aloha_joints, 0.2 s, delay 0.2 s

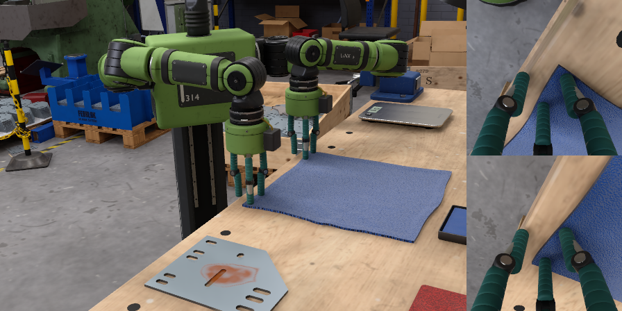R joints 106 3 -107 56 -68 86 -146, 564 -7 896, 0 0 -100, -28 96 0, 36. L joints 91 51 -77 126 98 -101 91, 377 174 896, 0 0 -100, -27 96 0, 37. Torso joints 602. Camera 1522 -245 1342, -92 20 -35, 23 97 -5
[1.587, 0.892, -1.348, 2.192, 1.718, -1.758, 1.592, 0.36, 1.845, 0.054, -1.866, 0.979, -1.192, 1.499, -2.555, 0.36, 0.602]

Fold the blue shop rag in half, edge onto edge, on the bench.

[1.583, 0.892, -1.351, 2.189, 1.714, -1.755, 1.589, 0.36, 1.835, 0.052, -1.869, 0.975, -1.196, 1.493, -2.556, 0.36, 0.601]
